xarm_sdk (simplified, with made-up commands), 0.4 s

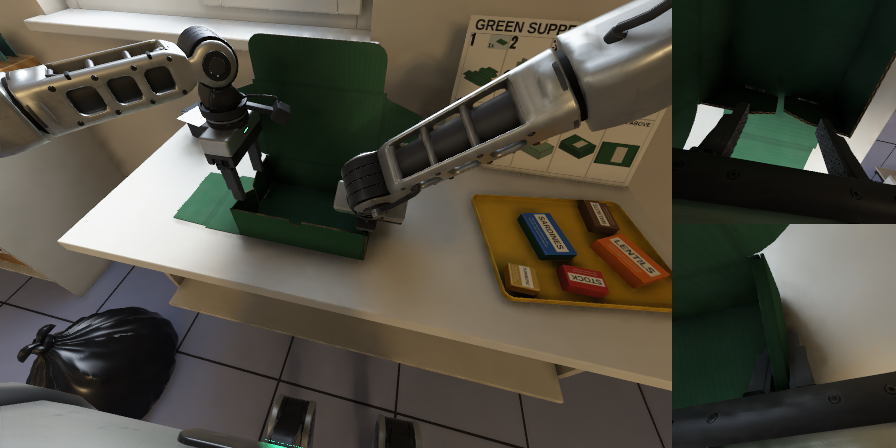R 478 4 25, 53 -4 -85, -8 -100 0, 11. L 476 242 82, 1 -1 -100, -100 6 -1, 73. Base. Camera 110 11 428, 63 11 -77, 17 -99 0
right.set_servo_cartesian([478.0, 4.2, 24.6, 179.9, -32.3, -4.5])
right.set_gripper_position(82)
left.set_servo_cartesian([475.7, 242.3, 81.6, -179.4, -0.4, -93.2])
left.set_gripper_position(564)
base.move(0.0, 0.0, 0.0)

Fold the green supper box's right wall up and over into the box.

right.set_servo_cartesian([481.3, 4.8, 32.1, 179.6, -33.8, -3.9])
right.set_gripper_position(72)
left.set_servo_cartesian([474.5, 244.6, 65.6, -180.1, -0.2, -93.2])
left.set_gripper_position(572)
